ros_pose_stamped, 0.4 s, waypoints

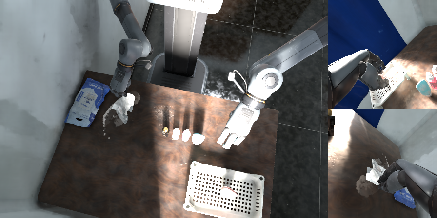R 391 -178 40, 2 -3 -100, 96 -28 3, 0, tips 14 39 124, 24 50 125, 6 49 125, -13 48 121. L 541 243 252, 26 -6 -96, -93 25 -26, 30, tips 17 -23 123, 26 -70 124, 6 -70 125, -13 -40 66. Camera 762 93 1019, -33 -8 -94, -23 97 0
right_pose: {position: {x: 0.3913, y: -0.1777, z: 0.0397}, orientation: {x: 0.801, y: 0.599, z: 0.000, w: 0.020}}
right_gripper: {position: 0.0000}
right_thumb: {thumb_x: 0.0135, thumb_y: 0.0389, thumb_z: 0.1239}
right_index: {index_x: 0.0237, index_y: 0.0497, index_z: 0.1246}
right_middle: {middle_x: 0.0056, middle_y: 0.0488, middle_z: 0.1254}
right_ring: {ring_x: -0.0126, ring_y: 0.0479, ring_z: 0.1207}
left_pose: {position: {x: 0.5409, y: 0.2432, z: 0.2516}, orientation: {x: -0.605, y: 0.785, z: -0.104, w: 0.084}}
left_gripper: {position: 0.0302}
left_thumb: {thumb_x: 0.0165, thumb_y: -0.0235, thumb_z: 0.1234}
left_index: {index_x: 0.0256, index_y: -0.0701, index_z: 0.1243}
left_middle: {middle_x: 0.0056, middle_y: -0.0702, middle_z: 0.1245}
left_ring: {ring_x: -0.0131, ring_y: -0.0403, ring_z: 0.0664}

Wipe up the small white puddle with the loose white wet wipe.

right_pose: {position: {x: 0.4098, y: -0.1809, z: 0.0941}, orientation: {x: 0.818, y: 0.572, z: -0.039, w: -0.034}}
right_thumb: {thumb_x: 0.0174, thumb_y: 0.0472, thumb_z: 0.1217}
right_index: {index_x: 0.0238, index_y: 0.0456, index_z: 0.1230}
right_middle: {middle_x: 0.0056, middle_y: 0.0455, middle_z: 0.1237}
right_ring: {ring_x: -0.0130, ring_y: 0.0478, ring_z: 0.1207}
left_pose: {position: {x: 0.5417, y: 0.2434, z: 0.2508}, orientation: {x: -0.605, y: 0.785, z: -0.104, w: 0.083}}
left_gripper: {position: 0.0307}
left_thumb: {thumb_x: 0.0165, thumb_y: -0.0236, thumb_z: 0.1234}
left_index: {index_x: 0.0261, index_y: -0.0701, index_z: 0.1242}
left_middle: {middle_x: 0.0056, middle_y: -0.0704, middle_z: 0.1243}
left_ring: {ring_x: -0.0131, ring_y: -0.0403, ring_z: 0.0663}
